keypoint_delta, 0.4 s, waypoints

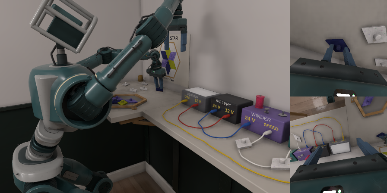R 127 75 969, 0 100 0, -49 0 87, 110. L 81 346 1350, 13 98 11, -65 0 76, 32. Base. Camera 373, -1 29 96, 100 3 0

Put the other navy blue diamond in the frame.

R500500500 L501504499500500501500500501 B500500500
